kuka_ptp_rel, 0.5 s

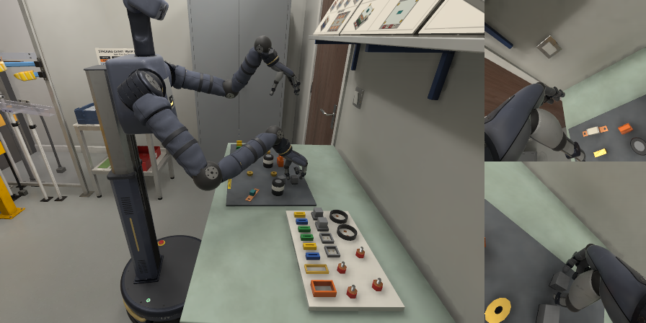R joints 36 24 -39 90 18 -75 38, 620 -168 39, 0 0 -100, 100 -3 0, 23, tips 15 20 124, 15 73 125, 6 43 74, -10 40 66, -22 39 59. L joints 72 11 -39 91 30 -111 42, 615 69 340, 0 0 -100, -100 0 0, 96, tips 15 12 123, 21 -106 124, 4 -106 125, -13 -107 122, -28 -104 102. Torso joints 791. Base. Camera 288 -1043 572, 11 88 -45, 99 -12 0

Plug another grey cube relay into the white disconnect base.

R: PTP_REL {A1 -0.11, A2 0.02, A3 0.00, A4 -0.18, A5 -0.03, A6 0.28, A7 -0.03}
R: GRIP(15.8)
R: SET_thumb({thumb_x 0.1, thumb_y 4.9, thumb_z 0.0})
R: SET_index({index_x -0.9, index_y -4.7, index_z 0.1})
L: PTP_REL {A1 0.02, A2 -0.04, A3 -0.03, A4 -0.05, A5 -0.02, A6 0.01, A7 0.01}
